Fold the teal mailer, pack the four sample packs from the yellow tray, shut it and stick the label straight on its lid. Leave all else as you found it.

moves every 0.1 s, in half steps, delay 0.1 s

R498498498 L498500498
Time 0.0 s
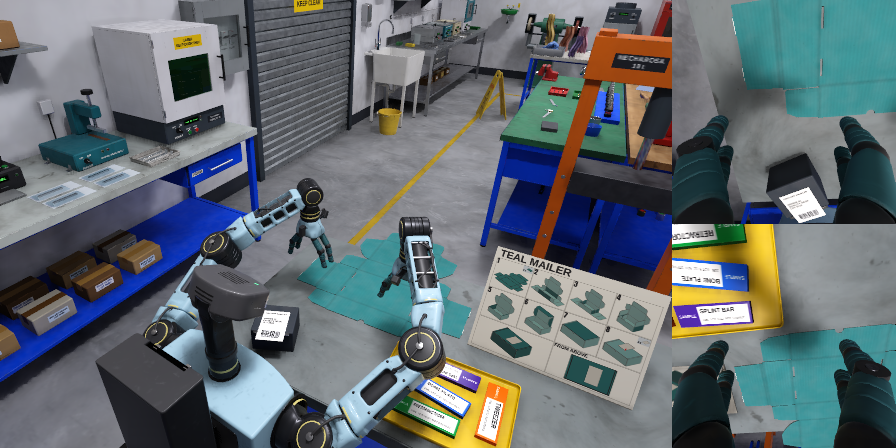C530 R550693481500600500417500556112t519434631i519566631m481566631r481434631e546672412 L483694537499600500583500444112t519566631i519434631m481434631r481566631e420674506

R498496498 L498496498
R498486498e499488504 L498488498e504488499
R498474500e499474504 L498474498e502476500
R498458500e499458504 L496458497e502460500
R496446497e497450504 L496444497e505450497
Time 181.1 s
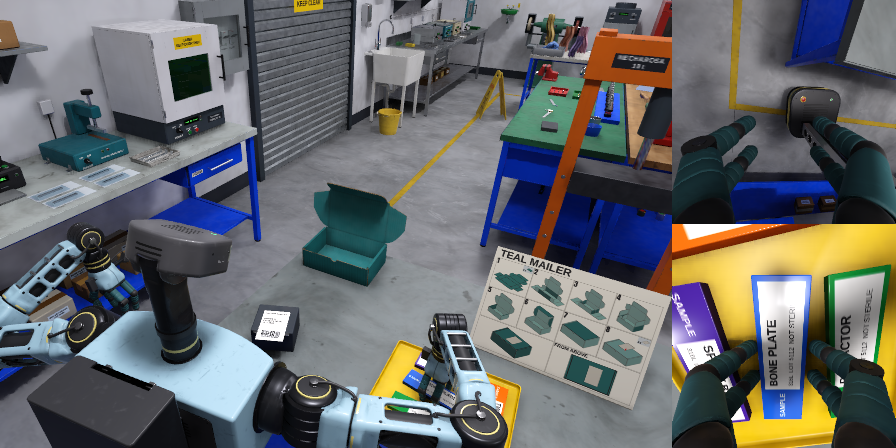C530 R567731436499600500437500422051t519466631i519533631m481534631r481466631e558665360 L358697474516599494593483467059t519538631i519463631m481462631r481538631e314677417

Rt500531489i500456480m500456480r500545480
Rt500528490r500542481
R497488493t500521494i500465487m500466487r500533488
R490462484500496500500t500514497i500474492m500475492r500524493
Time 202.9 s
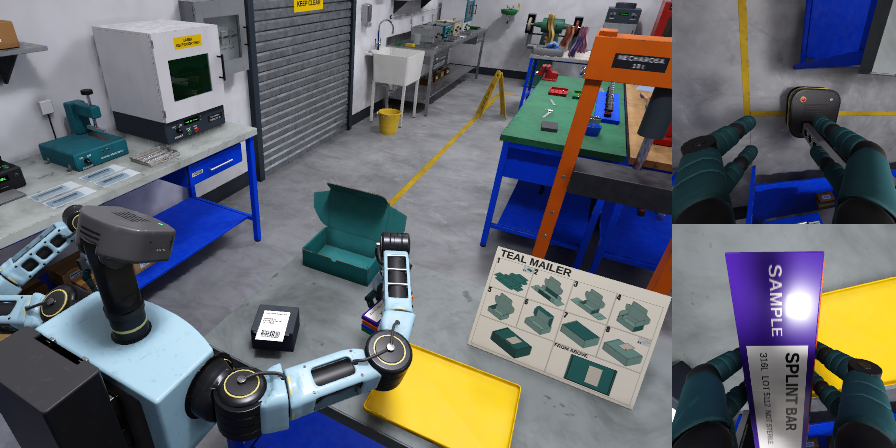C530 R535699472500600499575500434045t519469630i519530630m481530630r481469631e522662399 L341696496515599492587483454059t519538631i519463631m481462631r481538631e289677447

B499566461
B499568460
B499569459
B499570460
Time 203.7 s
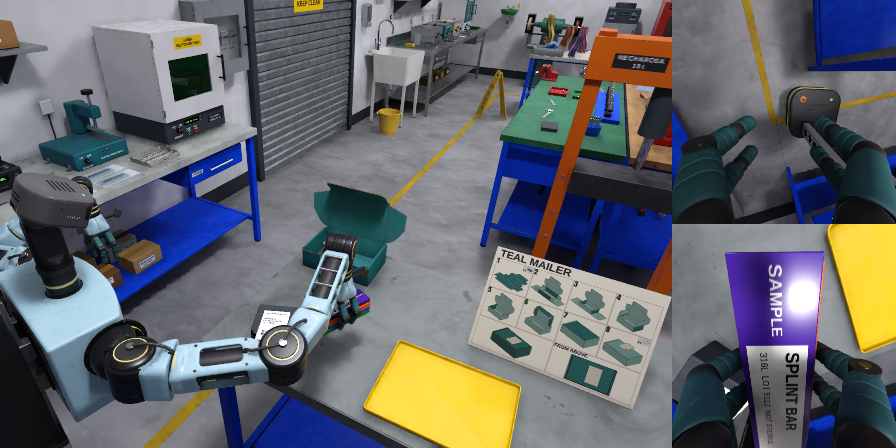C530 R500699469500600499557499418045t519469630i519530630m481530630r481469631e466662403 L318697542512599488573483434059t519538631i519463631m481462631r481538631e255677510

B499560465
B499556468
B499551470
B499545473
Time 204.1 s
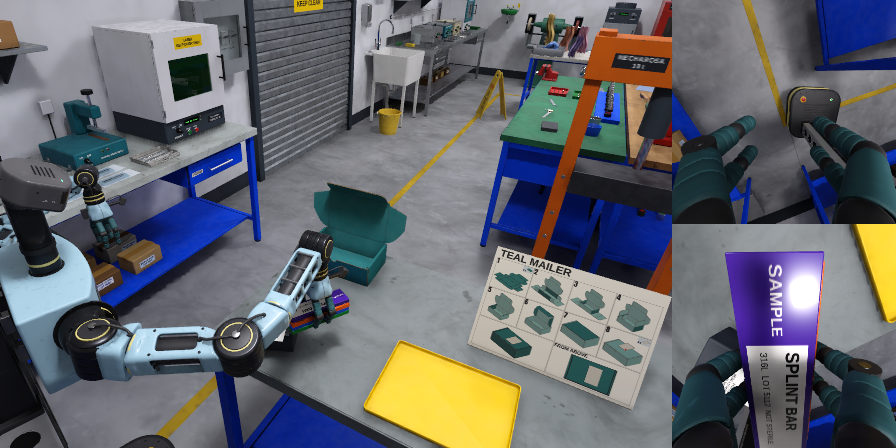C530 R487699471500600499549499413045t519469630i519530630m481530630r481469631e451662407 L313697560511598487566483427059t519538631i519463631m481462631r481538631e248677530

B499539477
B499533481
B499527484
B499520488
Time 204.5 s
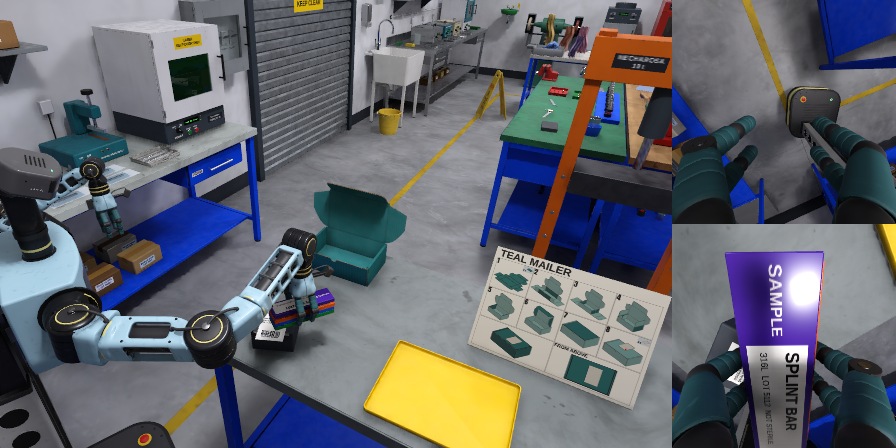C530 R478699473500600499542499409045t519469630i519530630m481530630r481469631e437662411 L310697574510598486561483423059t519538631i519463631m481462631r481538631e243677549

B499513493
hold
B501503498
B504505496
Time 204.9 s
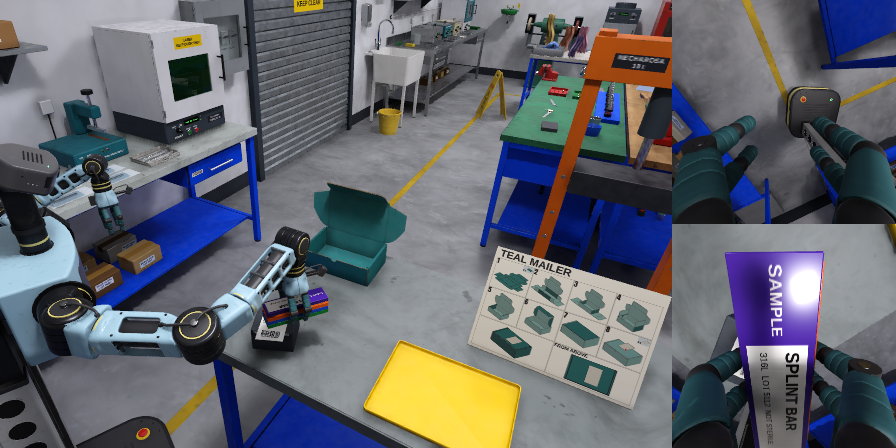C530 R474699474500600499540499408045t519469630i519530630m481530630r481469631e432662413 L309697579510598486559483421059t519538631i519463631m481462631r481538631e242677556

B507510493
B509515490
B512520487
B515524484
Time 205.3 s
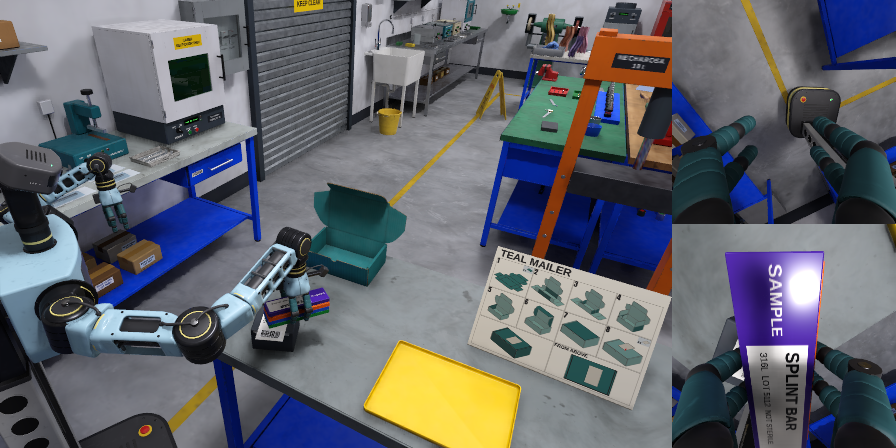C530 R475699475500600499538500408045t519469630i519530630m481530630r481469631e431662416 L312696583510599486558483420059t519538631i519463631m481462631r481538631e244677562

B518527481
B520531478
B523535476
B526539473
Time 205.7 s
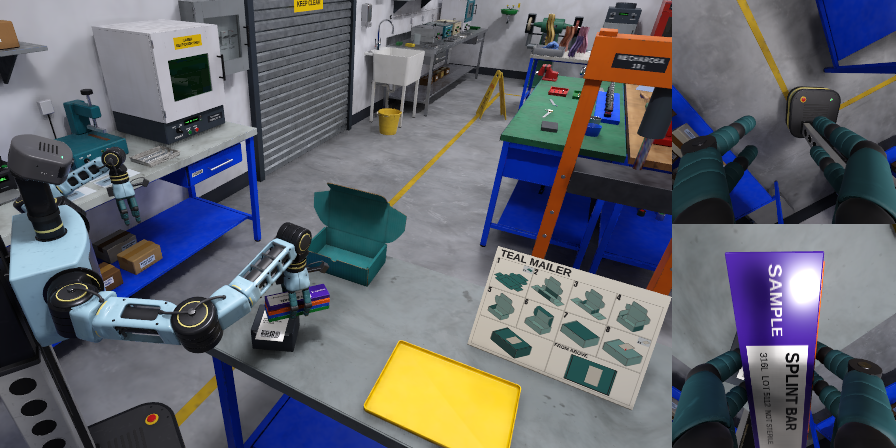C530 R475699481500600499532500405045t519469630i519530630m481530630r481469631e427662426 L320696599509599485552483417059t519538631i519463631m481462631r481538631e251677585

B528543471
B530546469
B532548467
B534551465
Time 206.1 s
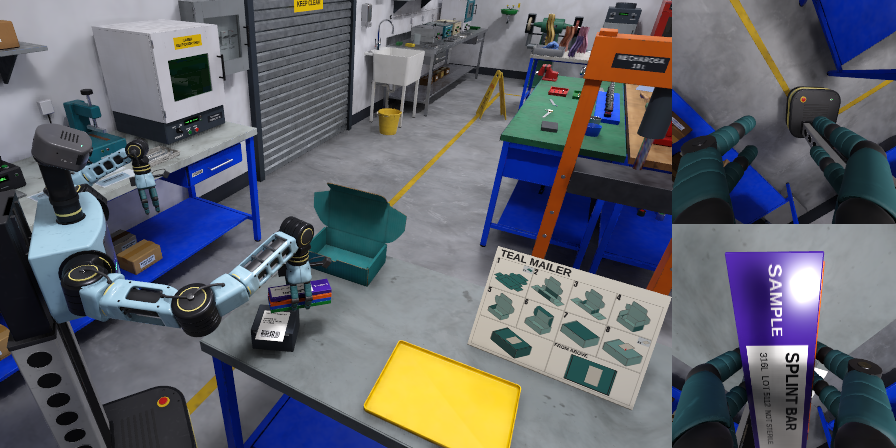C530 R476699488500600499525499403045t519469630i519530630m481530630r481469631e424662435 L330696618508599485546483413059t519538631i519463631m481462631r481538631e260677606

B535554463
B537556461
B539557460
B540559459
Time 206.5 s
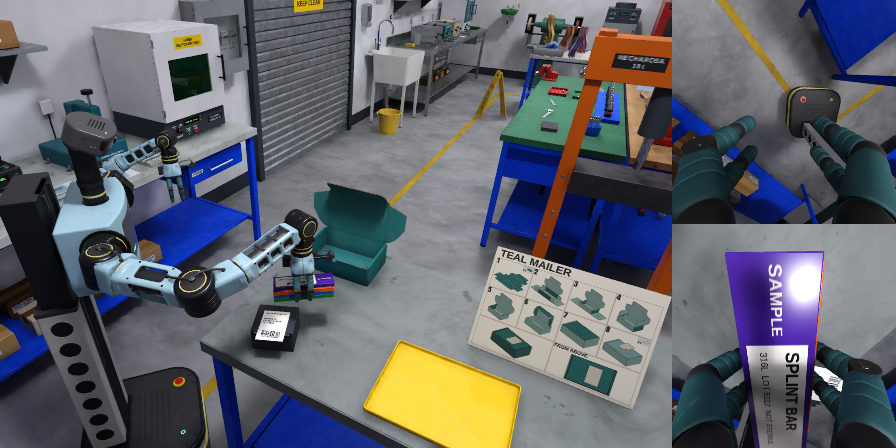C530 R478699497500600499514499401045t519469630i519530630m481530630r481469631e421662451 L348696643506599484536483408059t519538631i519463631m481462631r481538631e276677639

B540561458
B541562458
B542562457
B542562457
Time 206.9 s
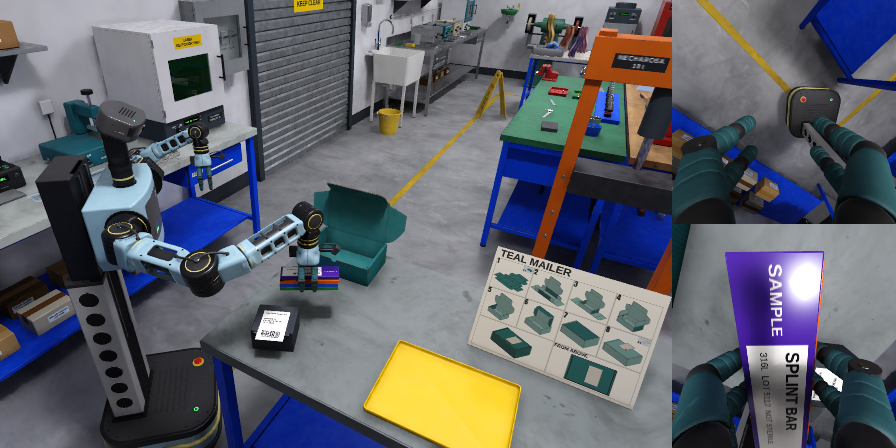C530 R483699509500600499500499400045t519469630i519530630m481530630r481469631e420662473 L374697672504599483523483404059t519538631i519463631m481462631r481538631e306677682

B542562457
B542562457
B542561457
B541561458
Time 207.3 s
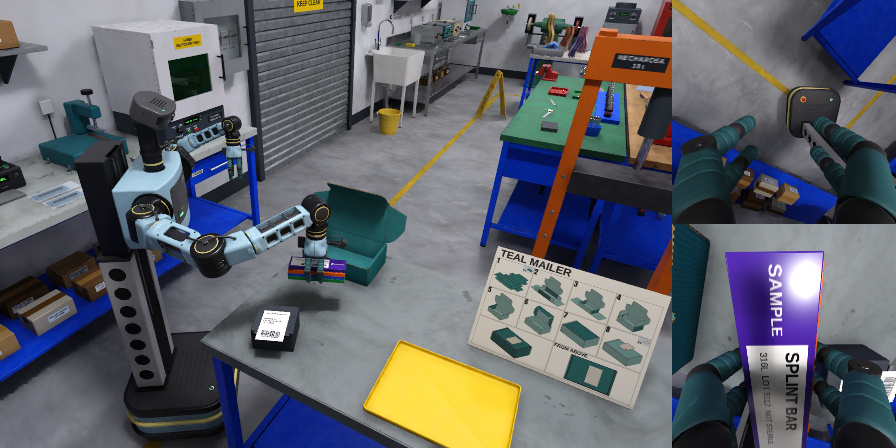C530 R488699518499600499489499401045t519469630i519530630m481530630r481469631e421662488 L398697692502599483512483402059t519538631i519463631m481462631r481538631e328677706

B540560459
B539558460
B537555461
B535553463
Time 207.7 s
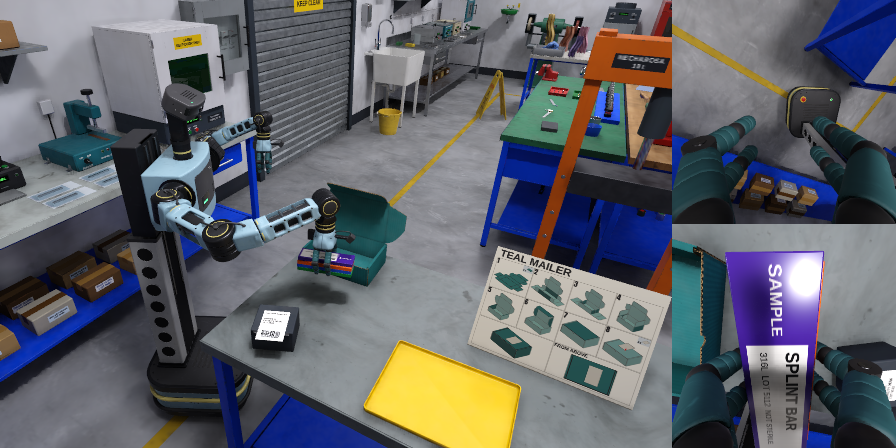C530 R496699529499600499475499403045t519469630i519530630m481530630r481469631e425662509 L431697713499598483498483402059t519538631i519463631m481462631r481538631e367677739

B534552465
B533549467
B531546468
B528543470
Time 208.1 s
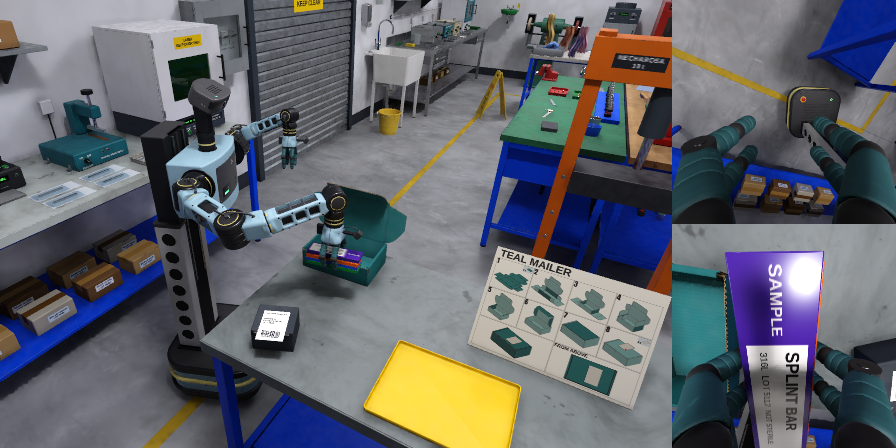C530 R502699536499600499465499406045t519469630i519530630m481530630r481469631e430662523 L457697726497598483488483402059t519538631i519463631m481462631r481538631e395677758

B525540473
Rt500510499m500481495 B523536476
B521532478
B518528480
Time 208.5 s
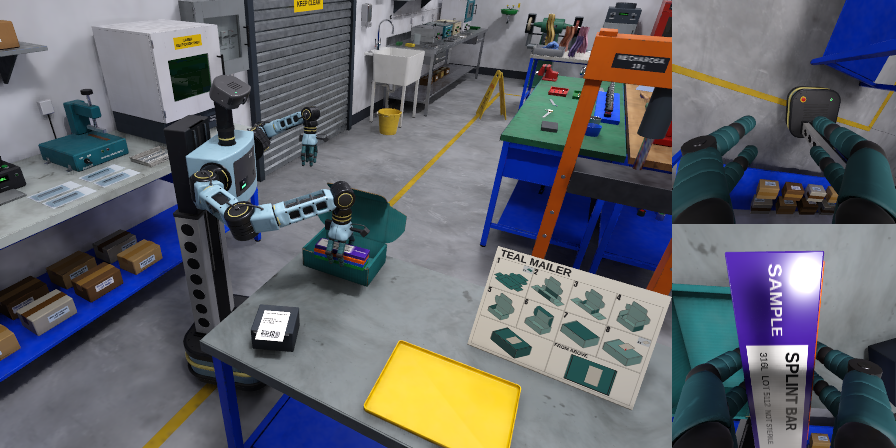C530 R507699540499600500458499409045t519469630i519530630m481530630r481469631e433662531 L475697733496598483481483403059t519538631i519463631m481462631r481538631e413677768

Ri500482496m500482495r500519495 B515524483
Rt500509498i500484496m500483495r500518495 B513520487
Rt500508499i500485497m500484496r500517496 B510515490
Rm500485496r500516496 B507511493
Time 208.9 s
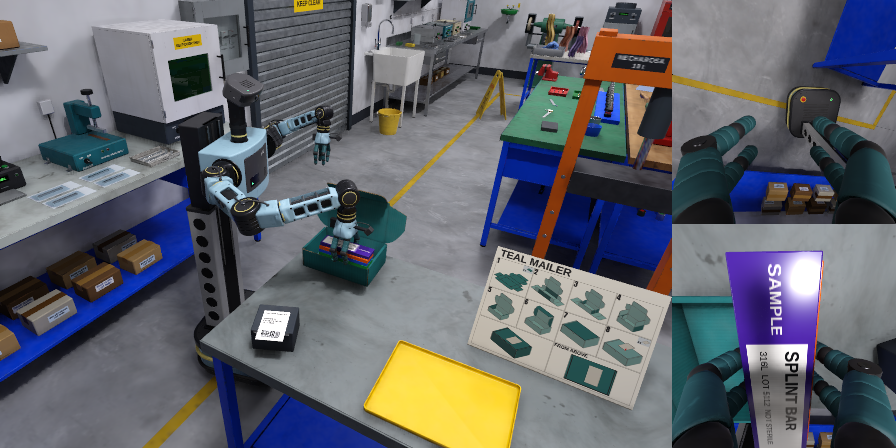C530 R511699543499600500453499411045t519469631i519530631m481530630r481469631e436662539 L490697737495598483475483405059t519538631i519463631m481462631r481538631e430677776

Rt500507499i500486497 B504506495
hold
hold
hold
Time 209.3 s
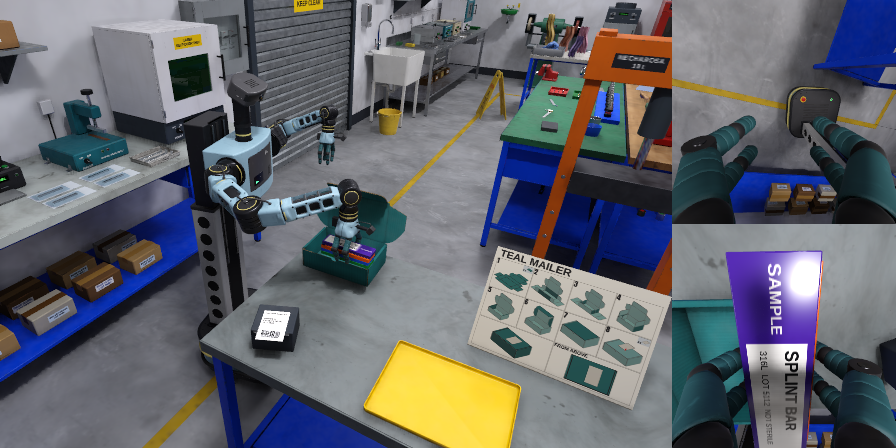C530 R511699543499600500452499412045t519469631i519530631m481530630r481469631e437662539 L493697738495599483474483405059t519538631i519463631m481462631r481538631e433678777

hold
hold
R499504534
R498510568
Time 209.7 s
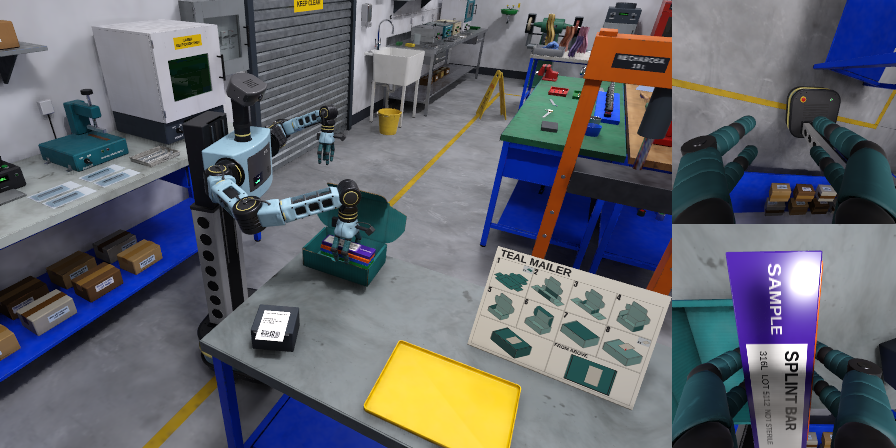C530 R511699543499600500452499412045t519469631i519530631m481530630r481469631e437662540 L493697738495599484474483405059t519538631i519463631m481462631r481538631e433677777

R496514596
R496514609
R496516611
R498520609
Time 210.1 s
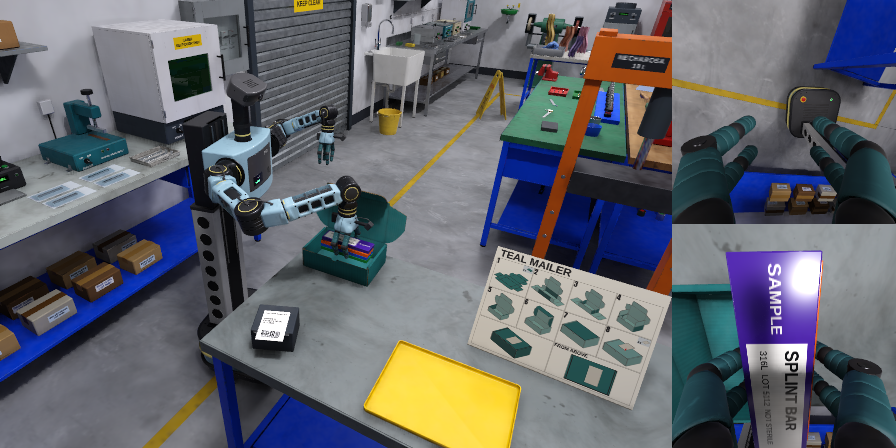C530 R511702558499600499452499412045t519469631i519530631m481530630r481469631e439664541 L493697738495599484474483405059t519538631i519463631m481462631r481538631e433677777

R497526603
R496536592502498500500
R496554566
R494570538
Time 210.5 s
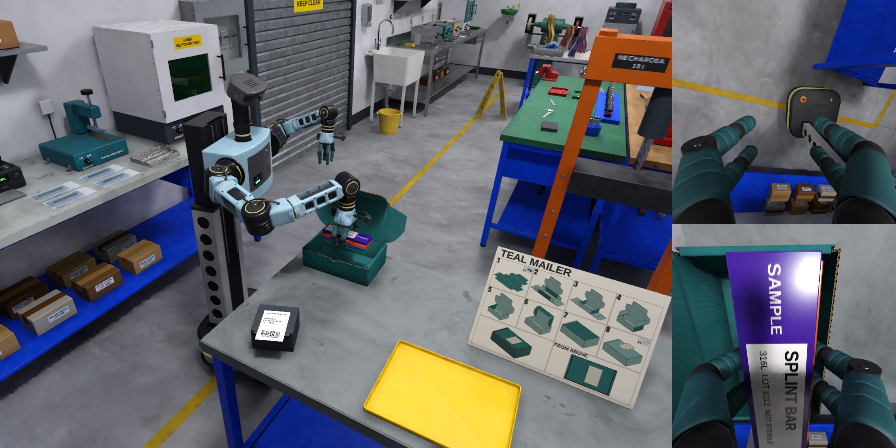C530 R511706573499600499453499412045t519469631i519530631m481530630r481469631e442666544 L493697738495599484474483405059t519538631i519463631m481462631r481538631e433677777

R494584515
R493586505
R494576501
R496560501
